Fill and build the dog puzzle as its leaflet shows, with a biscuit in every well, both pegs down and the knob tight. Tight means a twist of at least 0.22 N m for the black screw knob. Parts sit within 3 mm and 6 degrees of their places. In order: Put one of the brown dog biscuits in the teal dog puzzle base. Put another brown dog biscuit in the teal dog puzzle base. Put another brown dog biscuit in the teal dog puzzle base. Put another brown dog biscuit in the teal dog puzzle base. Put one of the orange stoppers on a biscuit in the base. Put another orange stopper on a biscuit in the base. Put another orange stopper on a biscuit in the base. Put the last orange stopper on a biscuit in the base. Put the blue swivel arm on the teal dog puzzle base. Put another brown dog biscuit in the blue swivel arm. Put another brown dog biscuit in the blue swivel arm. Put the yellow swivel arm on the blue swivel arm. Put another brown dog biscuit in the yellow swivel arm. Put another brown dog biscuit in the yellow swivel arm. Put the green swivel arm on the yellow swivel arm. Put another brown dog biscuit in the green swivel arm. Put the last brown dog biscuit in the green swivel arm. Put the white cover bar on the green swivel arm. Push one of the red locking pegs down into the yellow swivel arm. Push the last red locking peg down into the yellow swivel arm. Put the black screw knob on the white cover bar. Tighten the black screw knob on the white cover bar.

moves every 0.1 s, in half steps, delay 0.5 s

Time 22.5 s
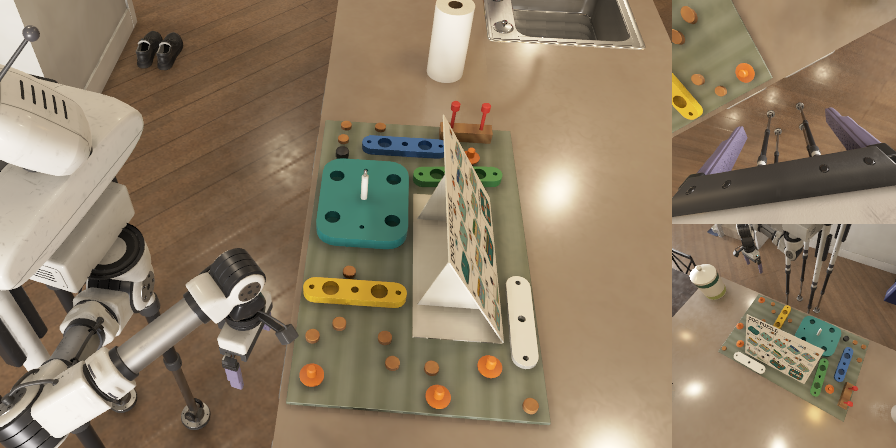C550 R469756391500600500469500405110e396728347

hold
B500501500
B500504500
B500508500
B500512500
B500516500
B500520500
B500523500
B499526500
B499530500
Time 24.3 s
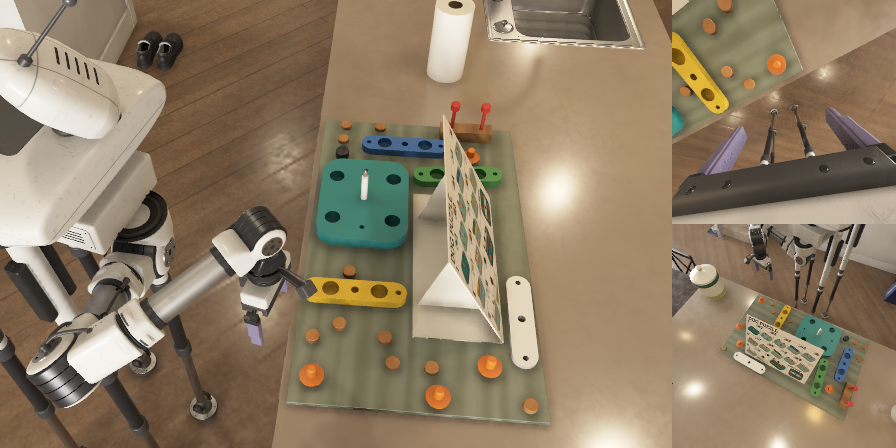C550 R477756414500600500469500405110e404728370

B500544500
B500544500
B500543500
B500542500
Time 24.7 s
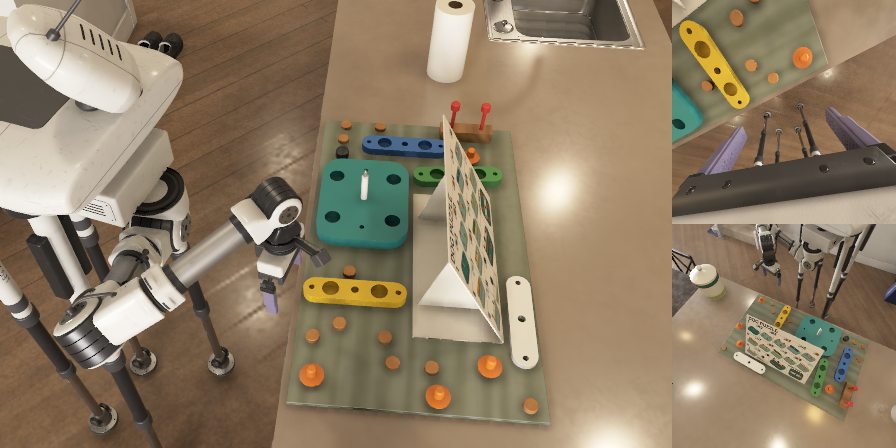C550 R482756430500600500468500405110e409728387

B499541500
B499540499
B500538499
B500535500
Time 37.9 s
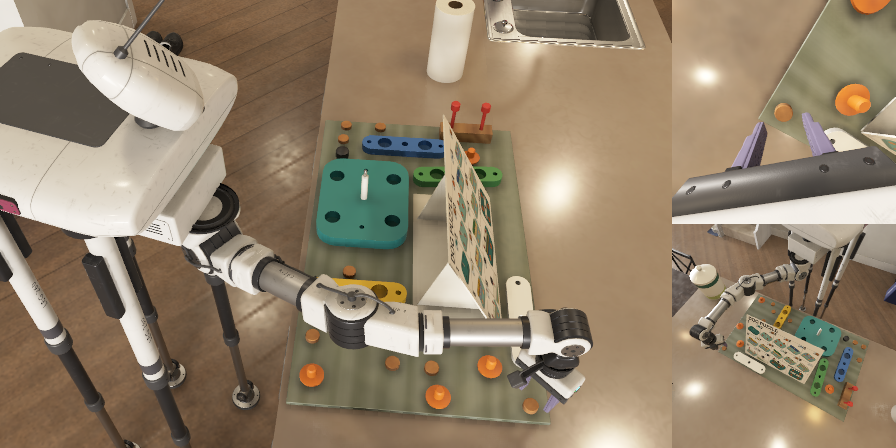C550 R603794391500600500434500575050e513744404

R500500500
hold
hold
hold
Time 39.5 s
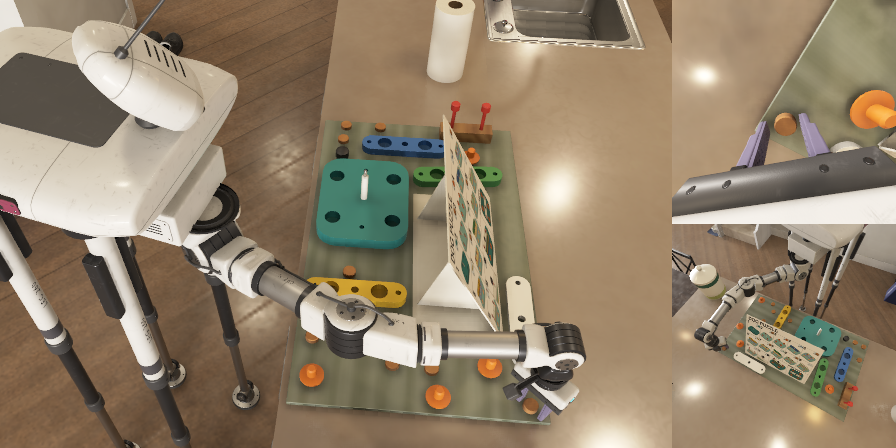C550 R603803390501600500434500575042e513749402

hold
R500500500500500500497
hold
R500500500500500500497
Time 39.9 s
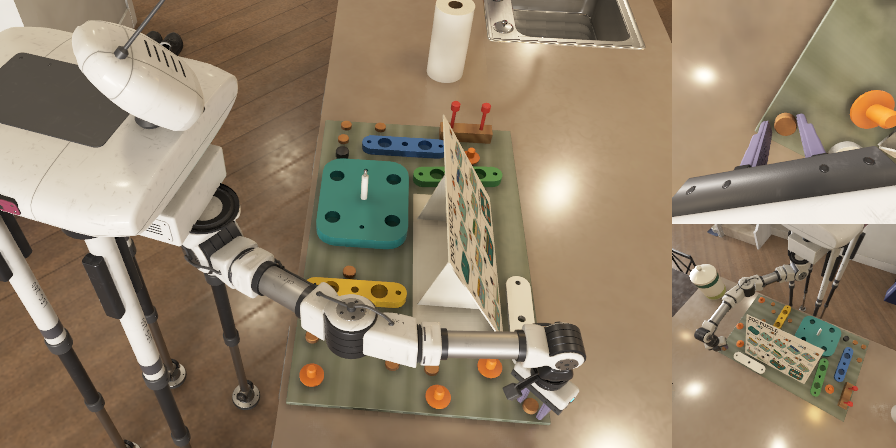C550 R603803390501600500434500575036e513749402

hold
R500500500500500500497
hold
hold
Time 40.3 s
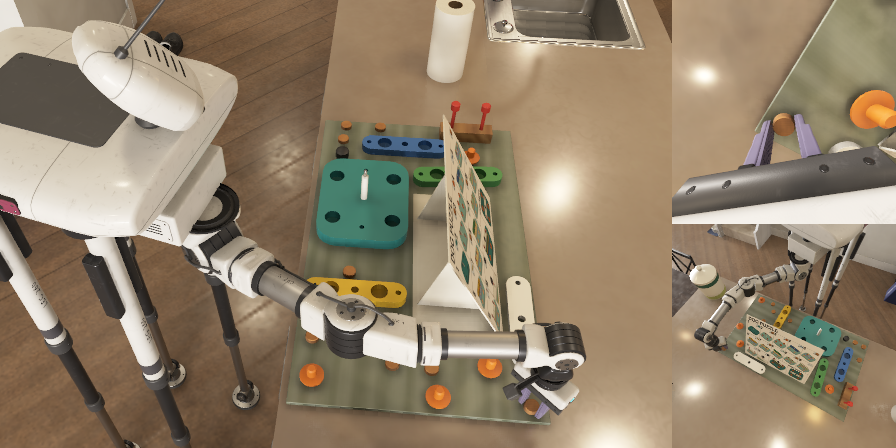C550 R603803390501600500434500575029e513749402

R499476502500496500500
R496450500500492500500
R484430501500486500500
R469424499500482500500
R442444499500480500500
R416470501500480500500
R405490499500482500500
R402498500502482501500
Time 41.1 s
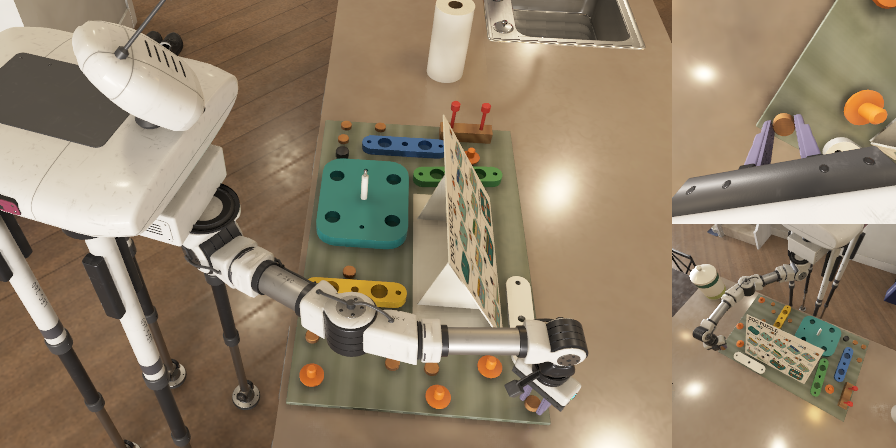C550 R602798390501600500432500573029e512746402

R402498502501482503500
R402492502502482501500
R401492507502482501500
R403496516502482501500
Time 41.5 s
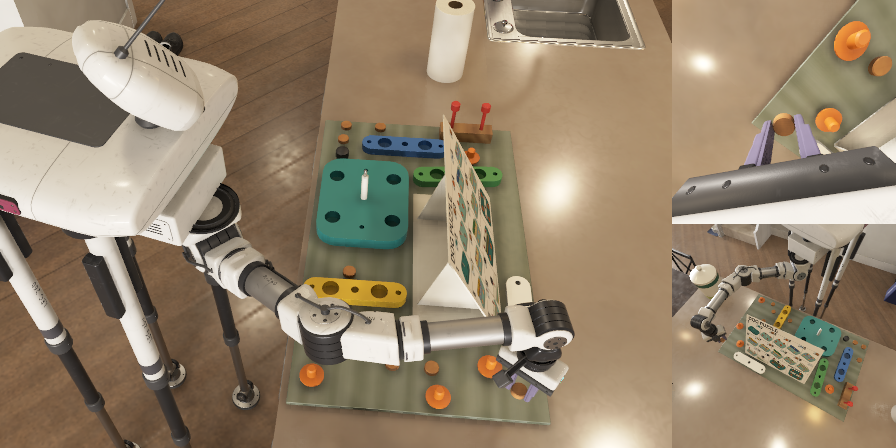C550 R590786390501600500422501563029e500739391

R406498527501482503500
R406498536501482503500
R411498548502482501500
R418500556502482501500
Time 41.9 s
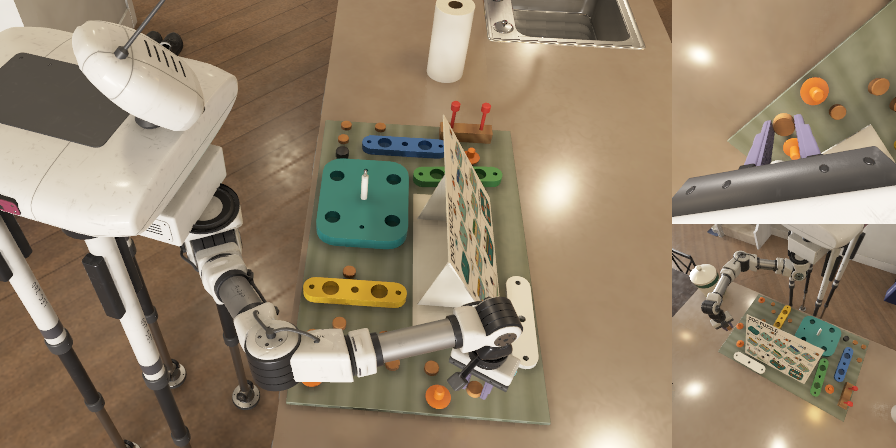C550 R569785390501600500414501551029e479736379

R429500566502482501500
R437498575502482501500
R454500587501488503500
R473502594501492503500
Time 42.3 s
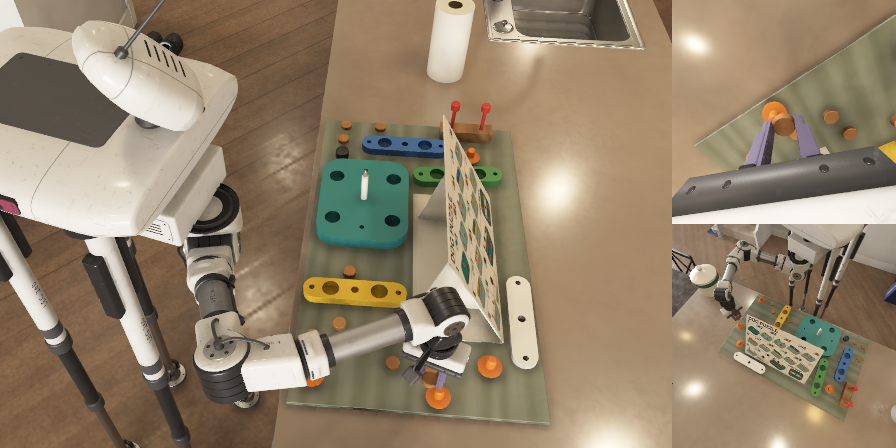C550 R548784395501600500408501539029e460734373

R492502600502494501500
R504502599
R510500596502496501500
R511498594
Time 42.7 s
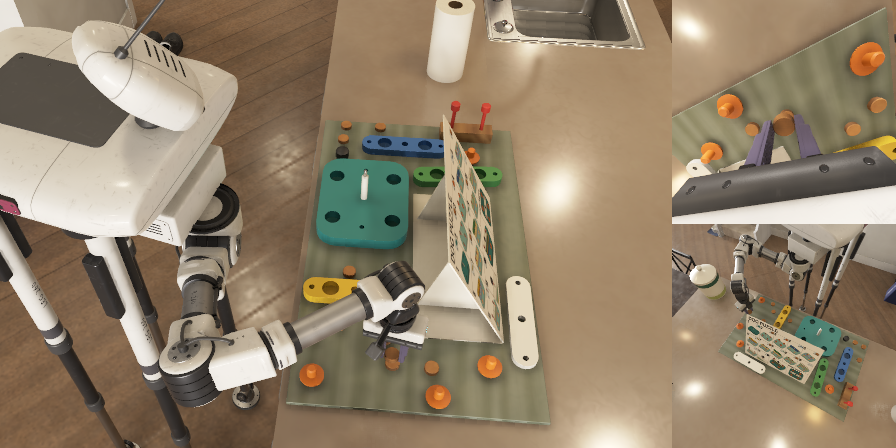C550 R532784409501600500403501526029e449733372

R510498596500496500500e584506522
R510500596e588512526
R512500597502496501500e585494536
R511498599502496501500e588500542
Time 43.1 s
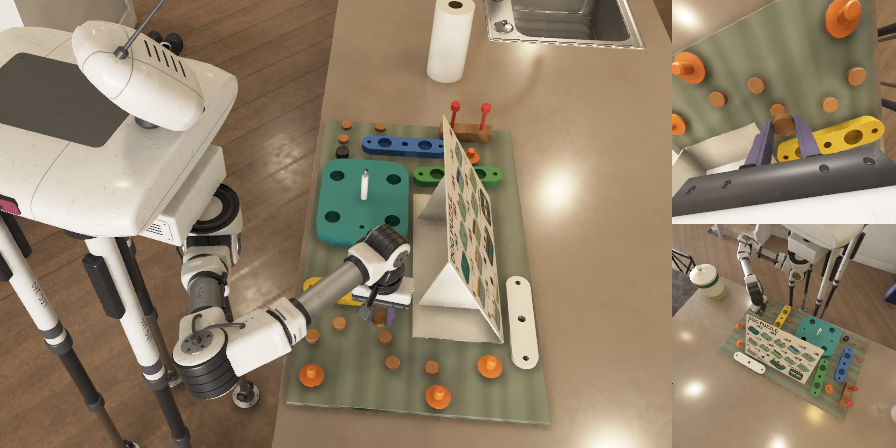C550 R528784428500600500402500522029e458730374

R508498600501496498500e593516547
R508500600501496498500e586506555
R508500600e577488564
R507498597500496500500
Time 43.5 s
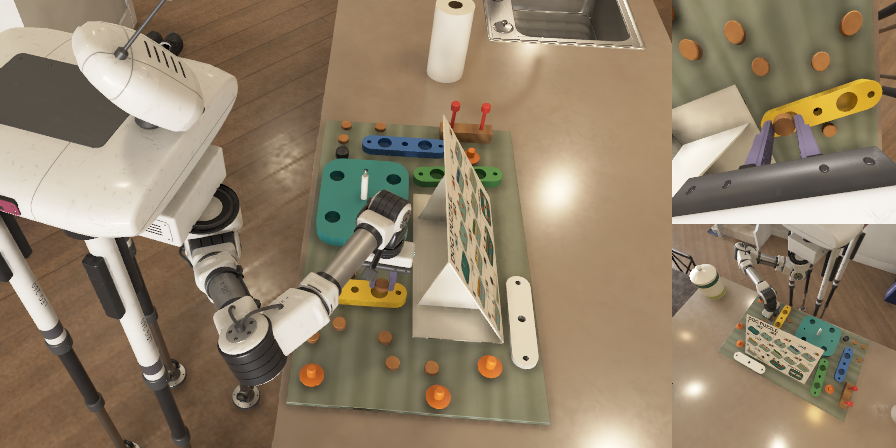C550 R531784451500600500402500519029e475729380

R510498596500496500500e574506573
R514500598503496499500e578526575
R516504597503496499500e569518580
R517504595500496500500e554500585
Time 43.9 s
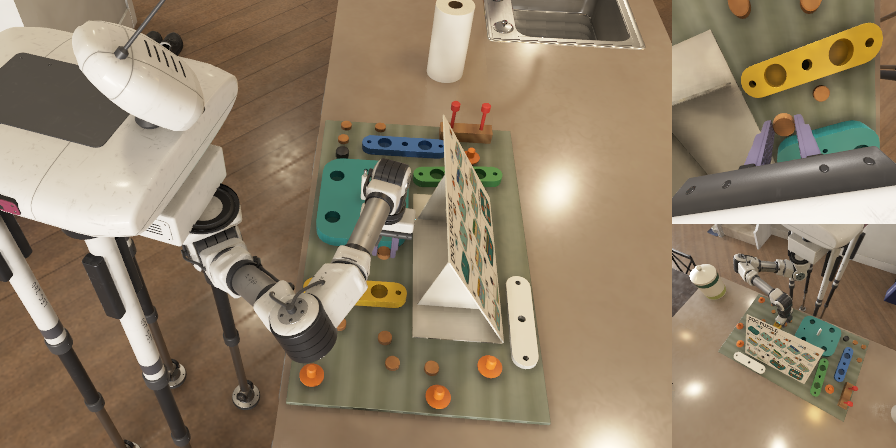C550 R533784473500600500401500516029e495729391

R517506595500496500500e546498588
R516508597501496498500
R516508597501496498500
R516510594
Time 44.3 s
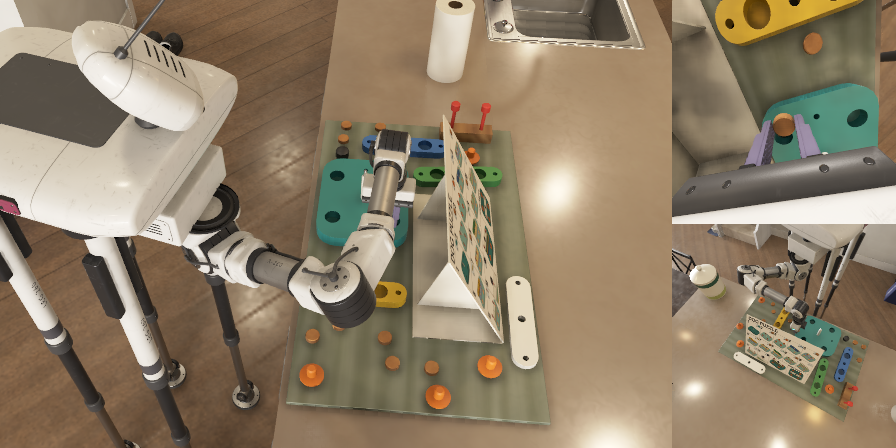C550 R534784492500600500401500514029e511730407

R515508587500496500500
R516506576
R514504559503498499500
R510504541503498499500
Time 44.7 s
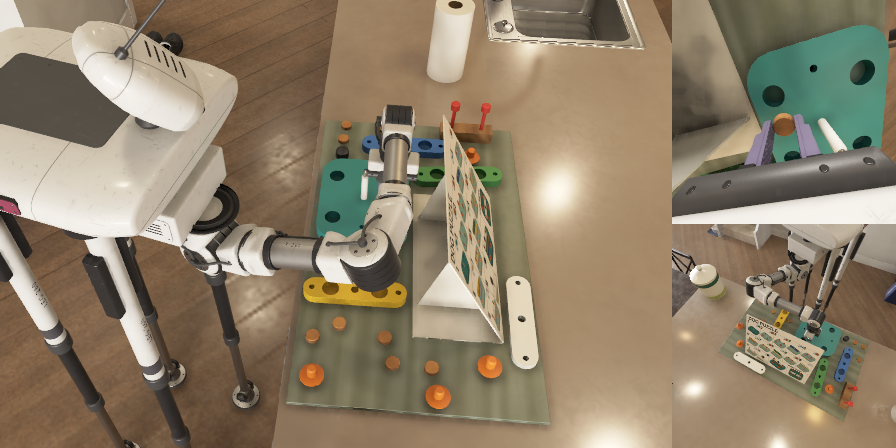C550 R538785516500600500401500510029e522730427

R505502521
R501502507
hold
hold
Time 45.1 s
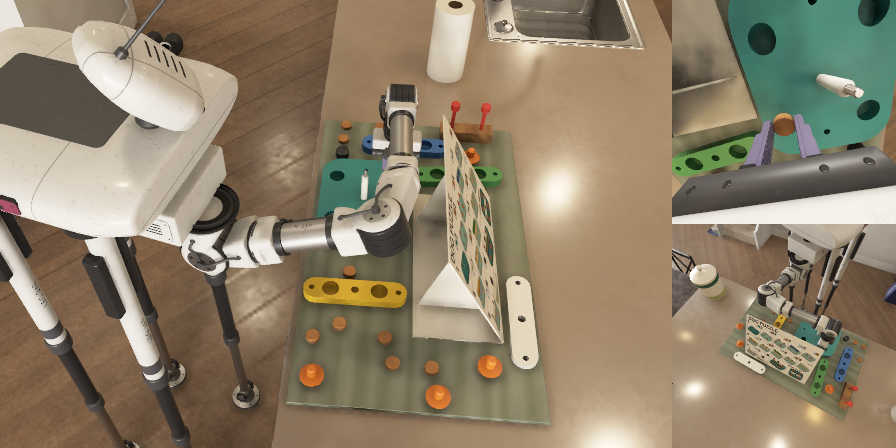C550 R541787535500600500400500508029e528731446

R500516500
R501532503
R501540503
R500538500
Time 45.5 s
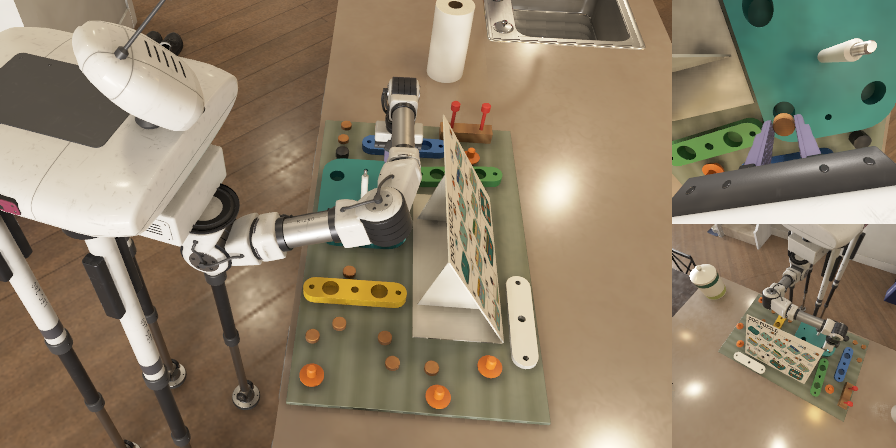C550 R542787541500600501400500507029e528732451

R498524499
hold
hold
hold
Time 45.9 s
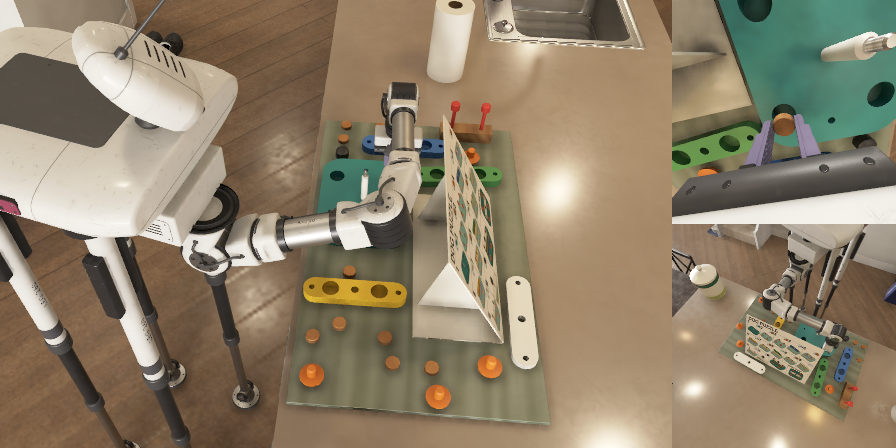C550 R543792541500600501400500507029e529733451

R502500501498500499515
hold
R500500500
hold
hold
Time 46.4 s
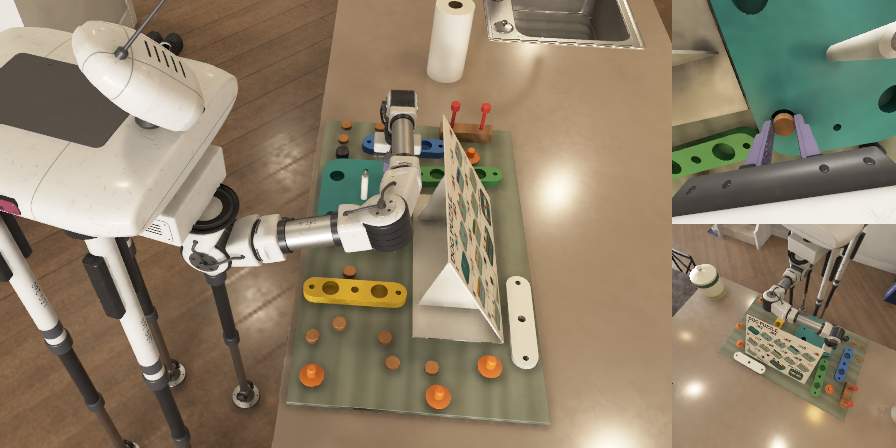C550 R542796541500600501400500507029e530736451

hold
hold
hold
R498476499500498500500
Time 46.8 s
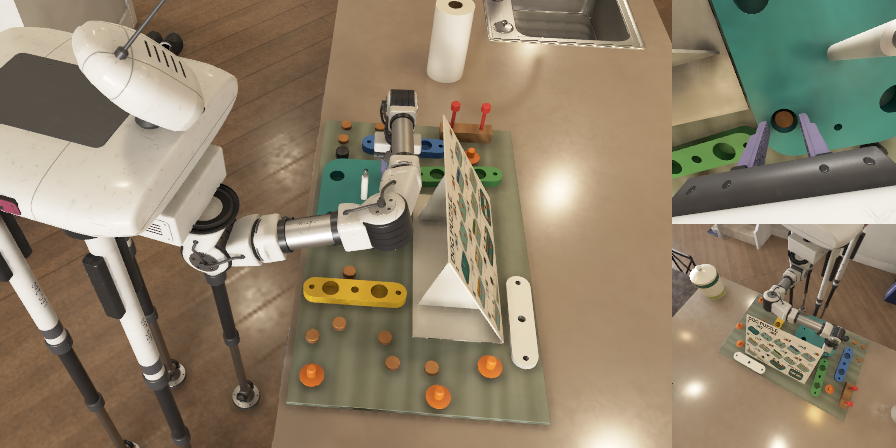C550 R543796541500600500400500507044e530735452

R497452494500494500500
R494440472500490500500
R492442446500488500500
R489466422500488500500
R486490407500488500500
R485500399500490500500
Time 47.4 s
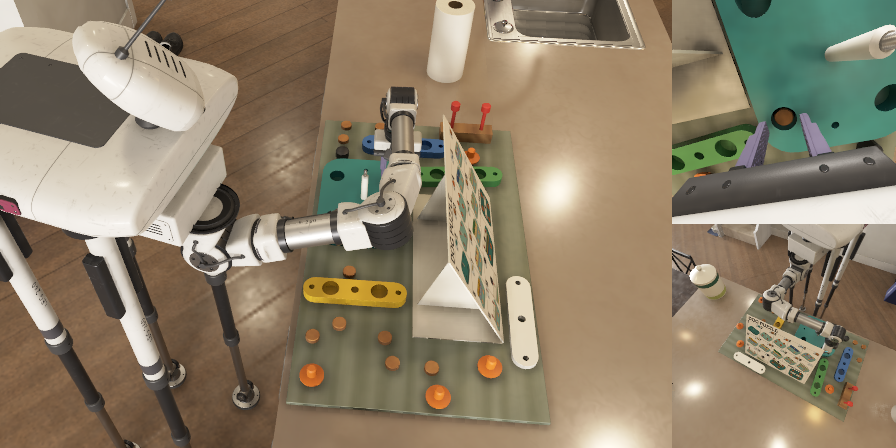C550 R542793541500600500400500506044e529735451

R485500399499490502504
R484498403499488502500
R483500405499488502500
R484502403499490502497
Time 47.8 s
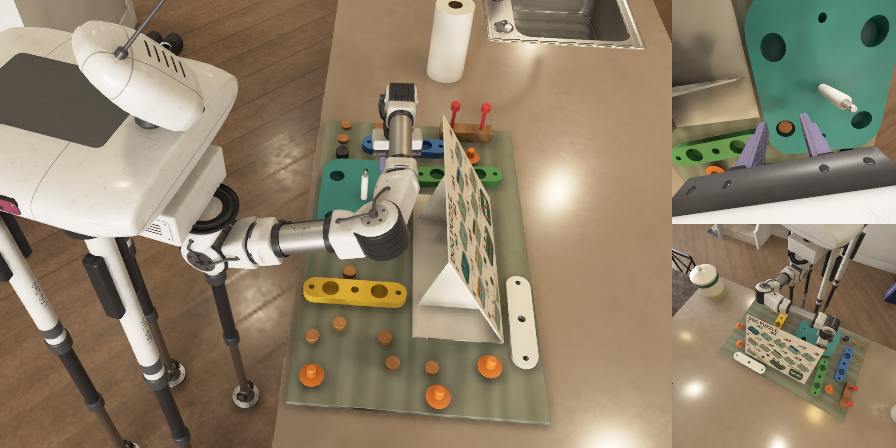C550 R541783530501600500400501498044e526729441

R485504401500490500500
R487506400500488500500
R491506402499488502500e441530423
R493506403499490502500e440532430
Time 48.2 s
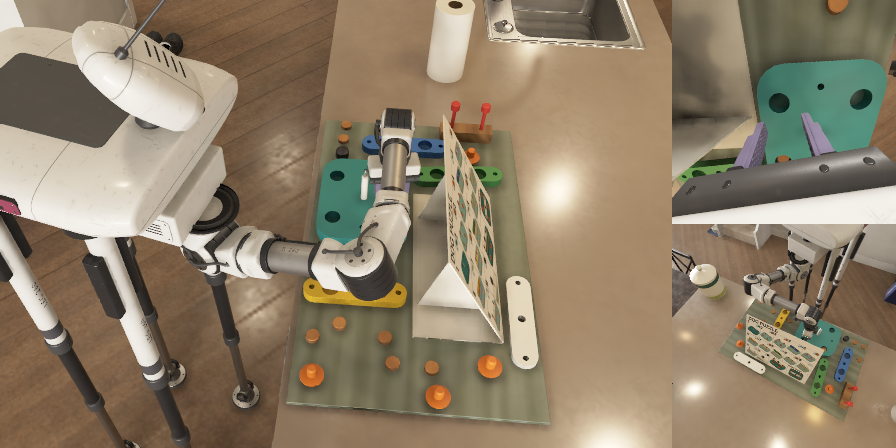C550 R538783509501600501401501489048e519730420

R494506404499490502500
R493508403500488500500
R491510402498488499505
R492510400497490501500e411496450
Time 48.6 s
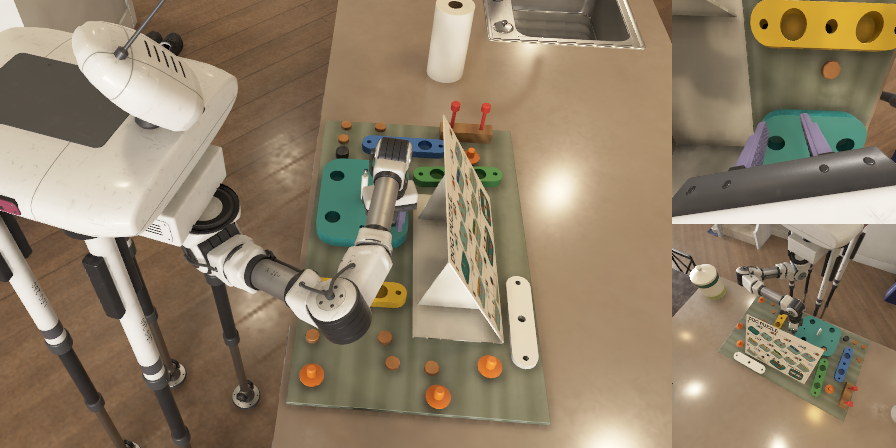C550 R535784487501600501402501481045e508734400

R491508402499490502500e410490457
R492506400500488500500
R493508399500488500497
R498512397499490502500e417496477
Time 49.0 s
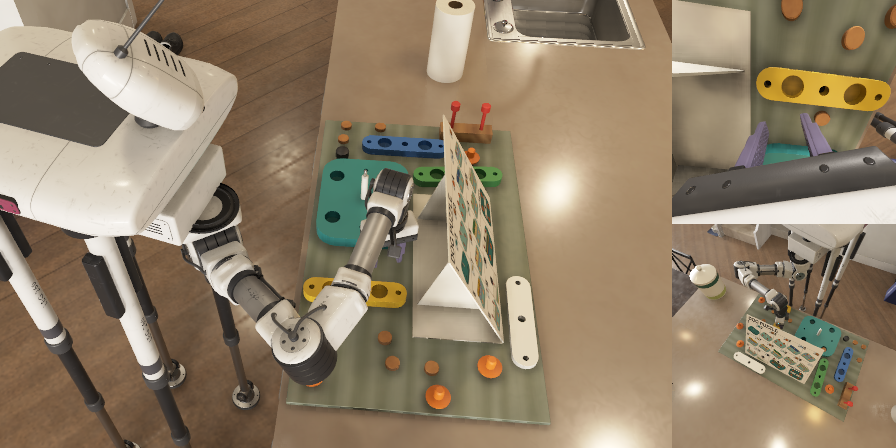C550 R533785466500600502404501473045e493741385

R506514399498490499500e428488487
R527516410498492499500e464506492
R554520424500494500500
R576524443
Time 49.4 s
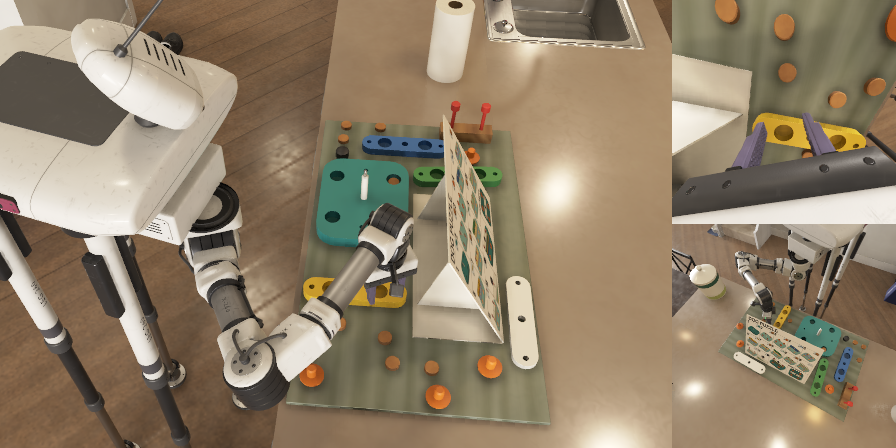C550 R531787441500600501407501463050e474743375

R585526459
R579534471
R563542479498500499500
R537542490
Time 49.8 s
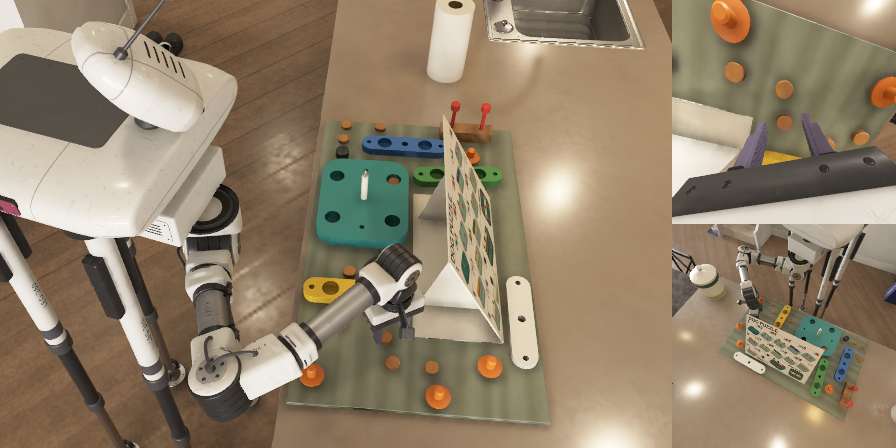C550 R535790420500600501410501457047e460744371

R513538500
R504524502
hold
hold
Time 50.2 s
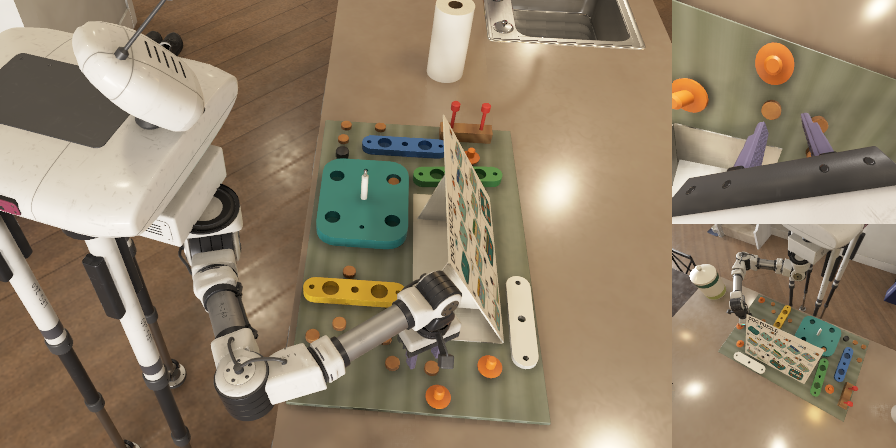C550 R552797411499600501410500456047e469748372

R499500502
R499500502500500500497
R500500500
hold
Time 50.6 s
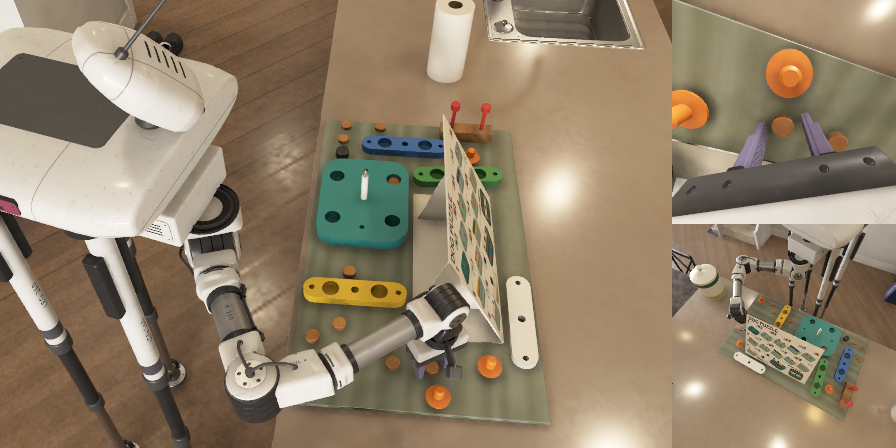C550 R555804411500600501410500456047e473752373

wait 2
R500500500500500500497
hold
R500500500500500500497
hold
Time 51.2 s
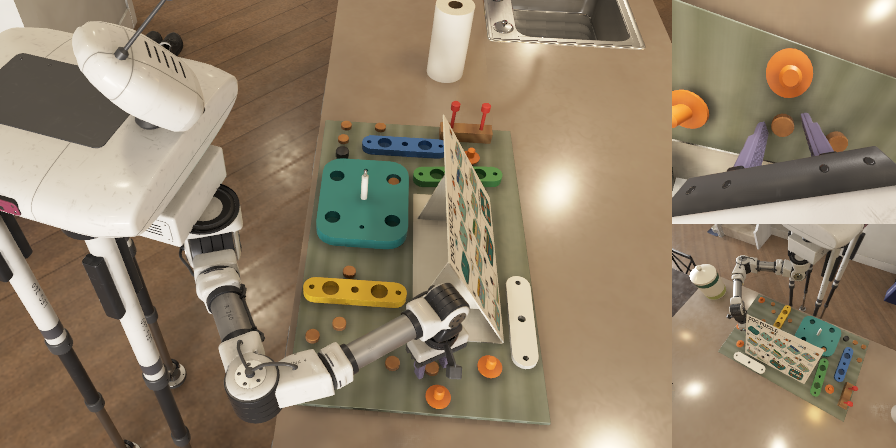C550 R555804411500600501410500456047e473752373

R500500500500500500497
hold
R500500500500500500497
hold
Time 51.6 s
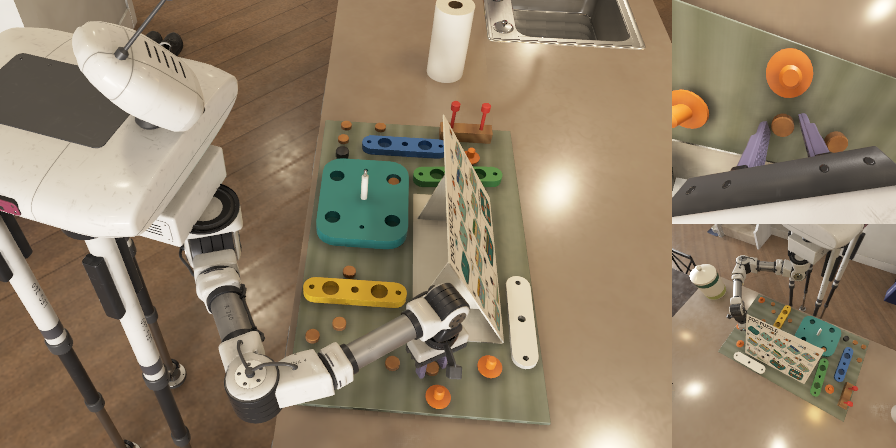C550 R555804411500600501410500456041e473752373

R500500500500500500497
hold
R500500500500500500497
hold
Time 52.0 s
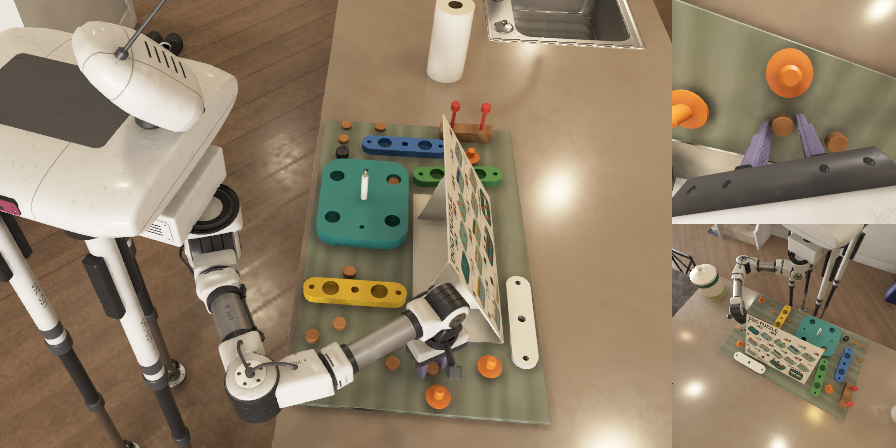C550 R555804411500600501410500456035e473752373

R500500500500500500497
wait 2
R499476502
R493452505
R467446516
R439452529
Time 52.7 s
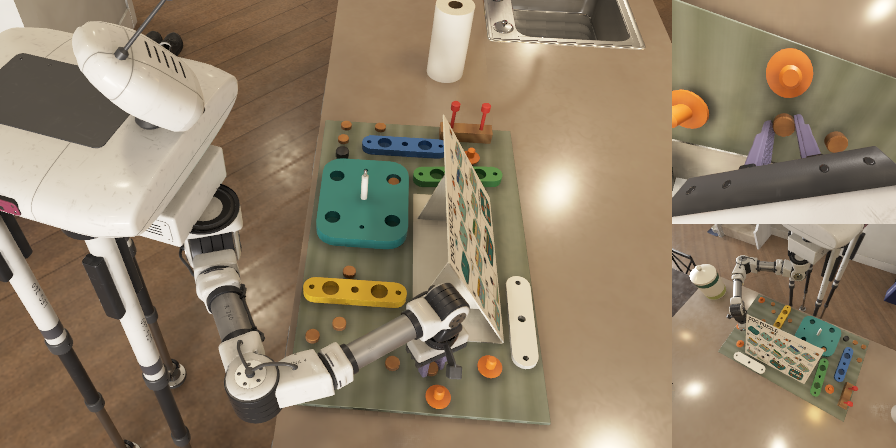C550 R555804411500600501410500456029e473752373

R425462539
R422472549
R436478566
R457480581
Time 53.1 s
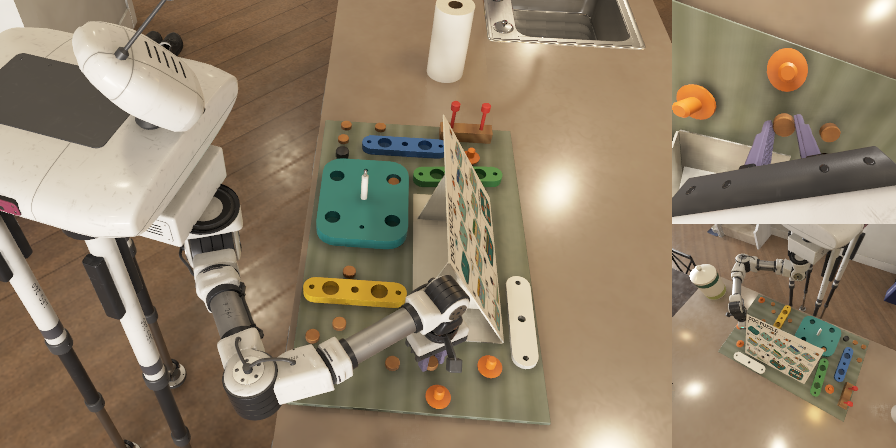C550 R553797412500600501410500456029e472749373

R481488596
R499494604
R507500606
R508502604
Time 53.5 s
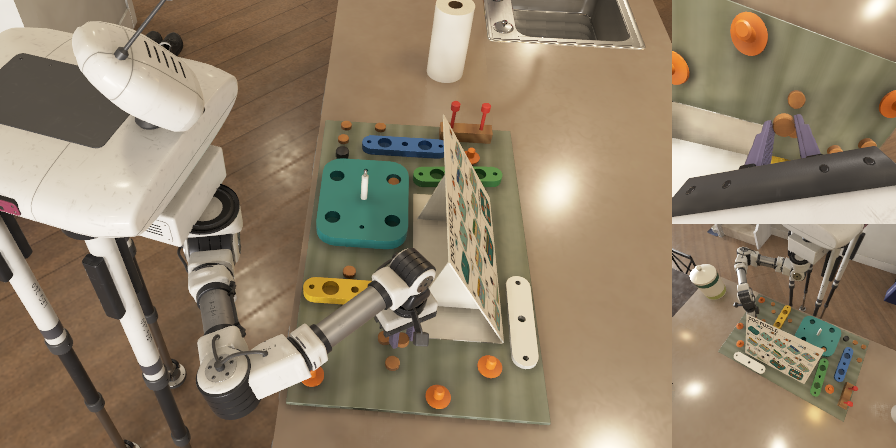C550 R538790421501600500410501456029e463744371

R509502602
R508502600
R509500602
R511498603
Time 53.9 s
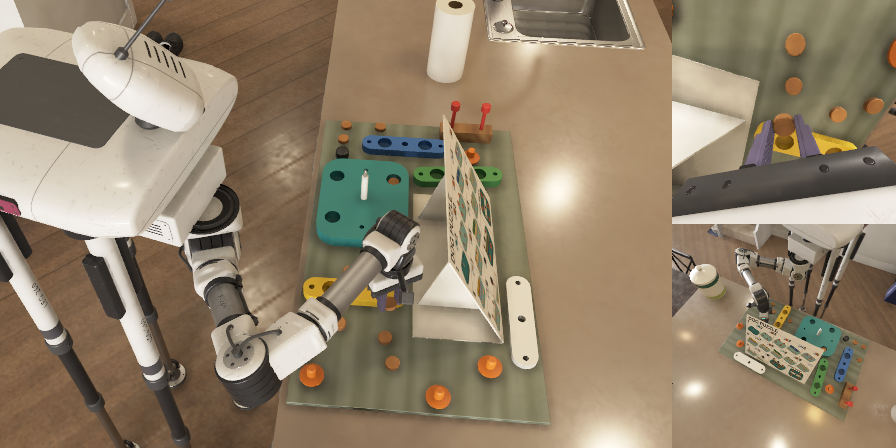C550 R534787442500600500410500456029e471739375

R510498600
R510500600
R510500600
R509500598
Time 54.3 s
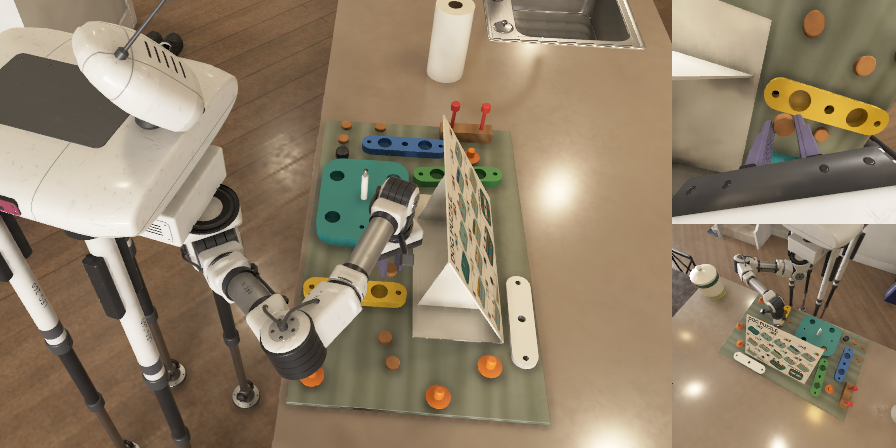C550 R536788464500600500410500456029e489735384

R509502591
R507506576
R504520548
R501530519
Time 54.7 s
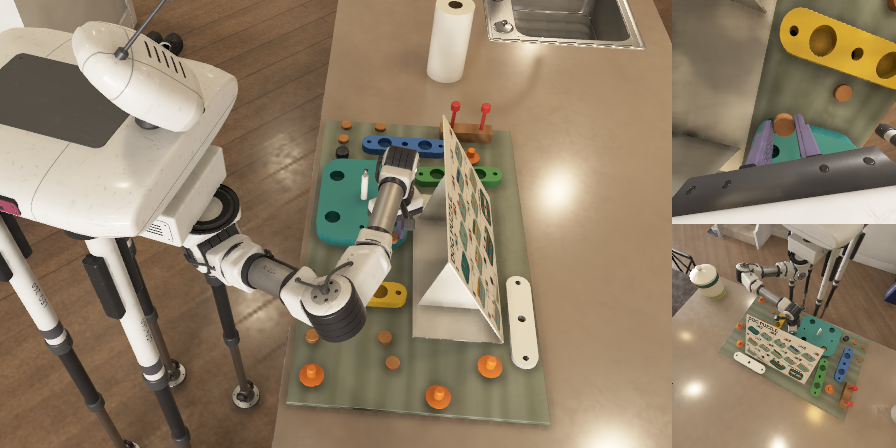C550 R538787487500600500410500456029e505731399

R500522504
hold
hold
hold
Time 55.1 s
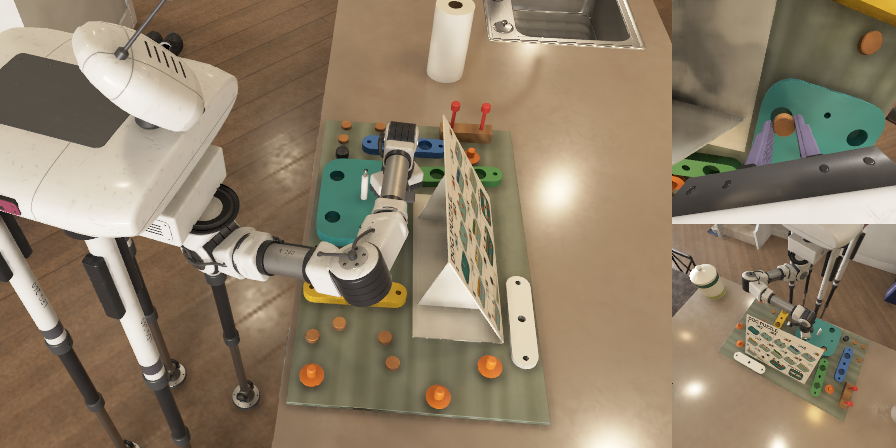C550 R539788505500600500410500456029e517729416

R500510500
R500518500
R498522499
R498520499
hold
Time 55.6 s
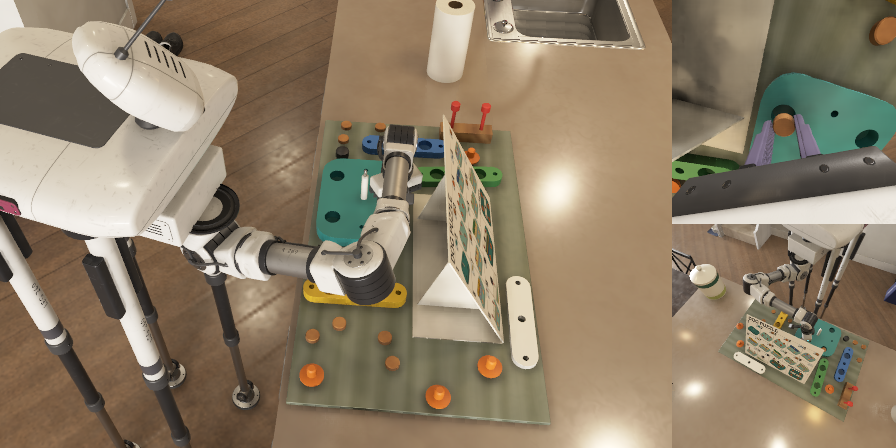C550 R539792506500600501410500456029e518731418

R500504500
hold
hold
R500500500500500500515
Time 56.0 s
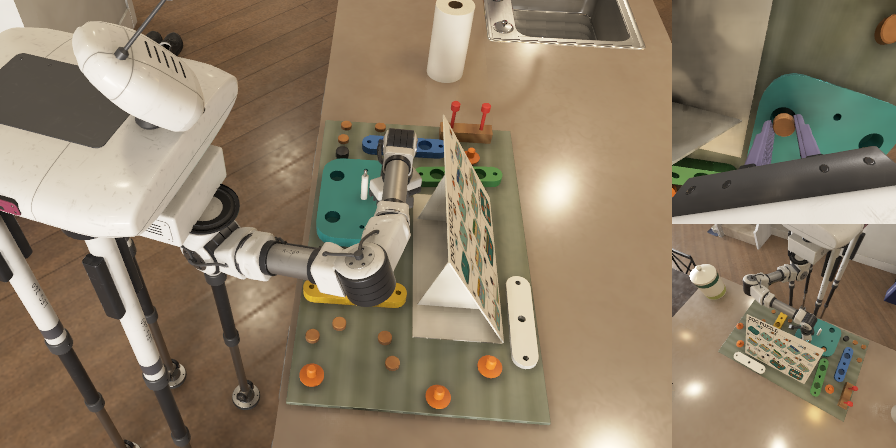C550 R539795506500600501410500456029e519732418

hold
hold
hold
hold
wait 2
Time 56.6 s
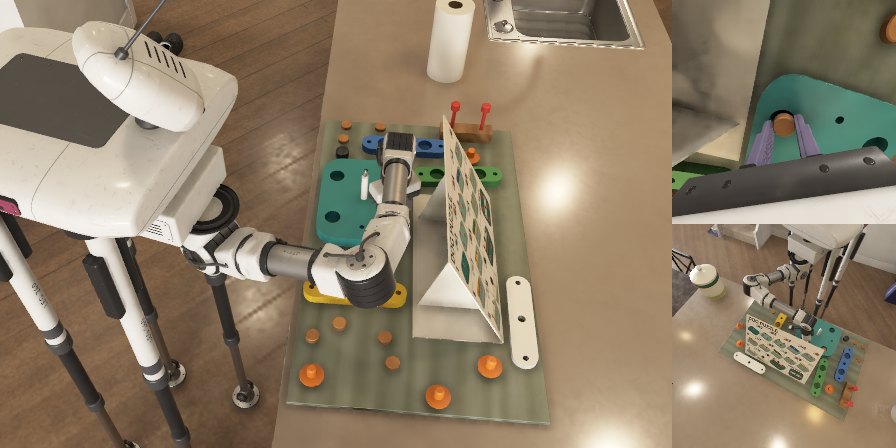C550 R539797506500600501410500456029e519733418

hold
R497476496
R497454489
R497446467
R496454444
R493474424
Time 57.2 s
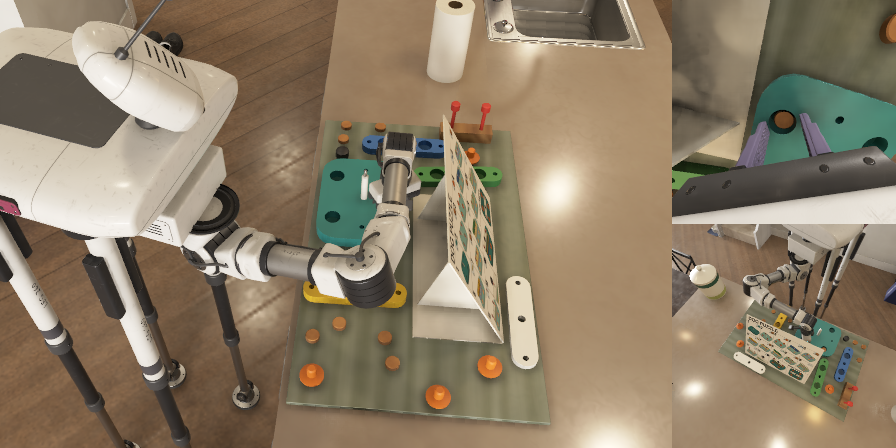C550 R539797506500600501410500456044e519733418

R492494412500500500505
R493502406
R494502404
R492500405
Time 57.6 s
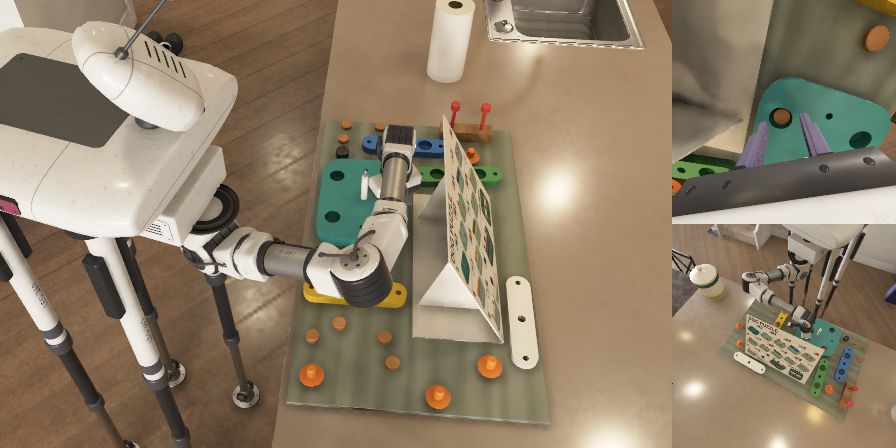C550 R539789503500600501410501456044e516730415

R489500406
R491500407
R492502408
R492504408497500501500
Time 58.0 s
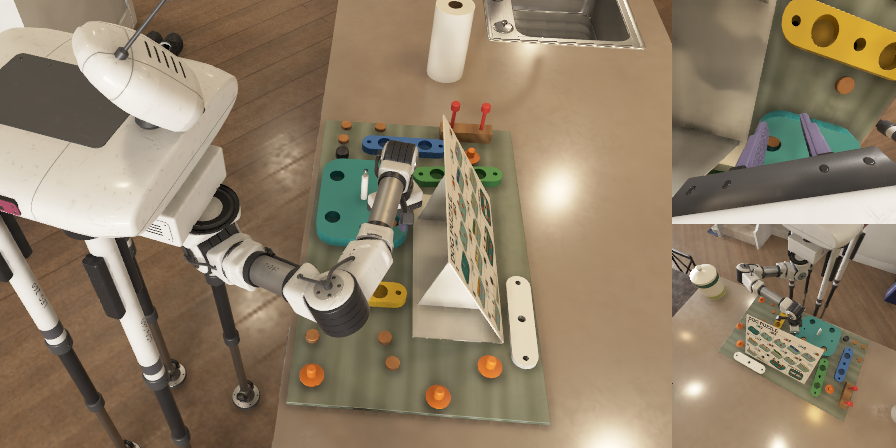C550 R537786484500600501410501456044e505730399

R492504408497500501503
R492502408
R493502406
R495508407500500500500
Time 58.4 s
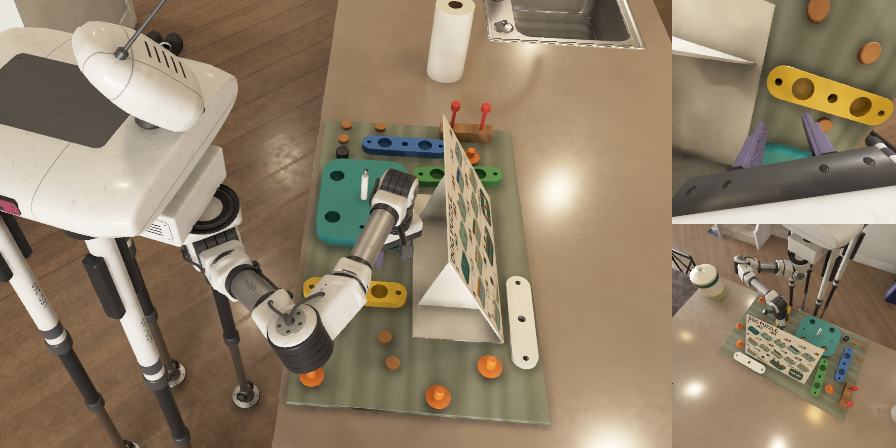C550 R536786466500600502410501456049e489734385

R498514410500500500496
R503524413
R507534418
R508548438499500502507
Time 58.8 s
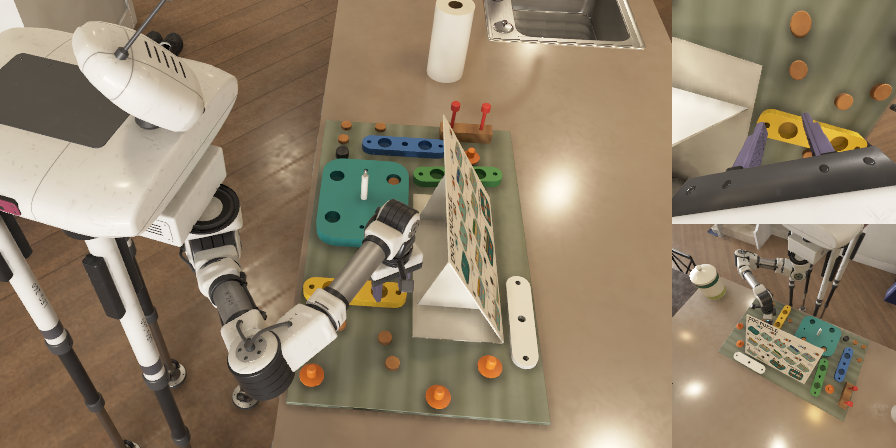C550 R534787443500600501410500456049e474739376

R505554460
R503550481498500499500
R501540494
R500522500
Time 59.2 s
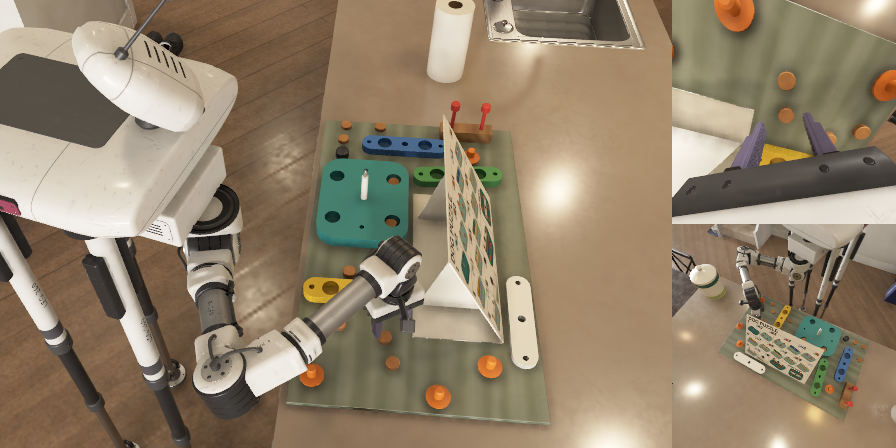C550 R534790423500600501410501456052e461744371

R500508500
hold
hold
R502498501500500500503
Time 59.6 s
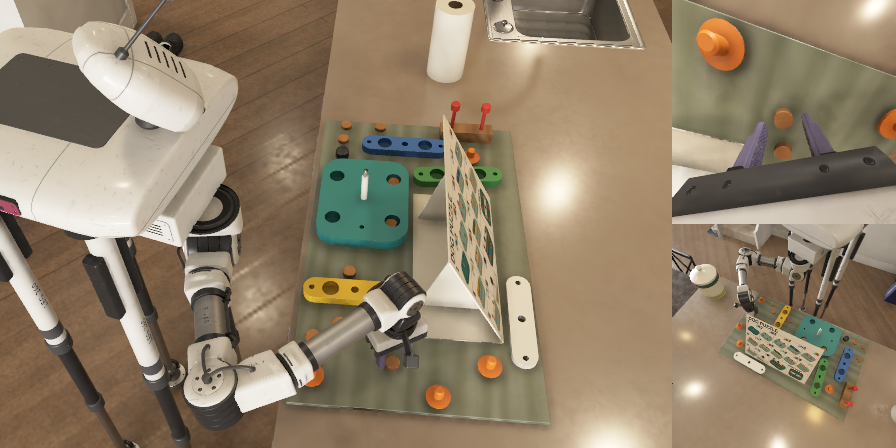C550 R535800413500600501410500456049e457751369

hold
R500500500
hold
R500500500500500500496
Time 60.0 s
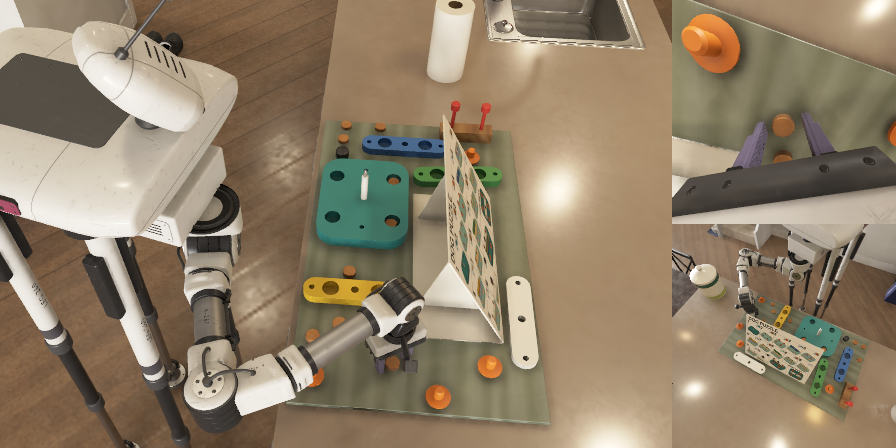C550 R535804413500600500410500456049e456752369

R500500500
hold
R500500500500500500507
R500500500500500500497
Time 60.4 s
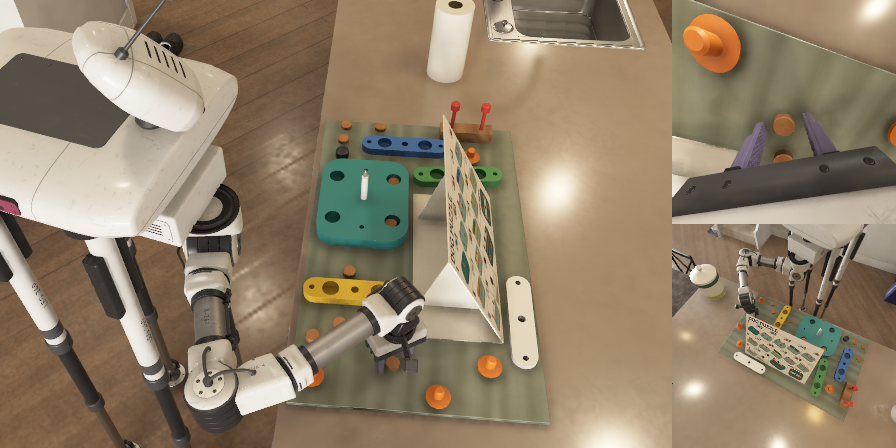C550 R535803413500600500410500456052e457752369

hold
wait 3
R500500500500500500497
hold
R500500500500500500497
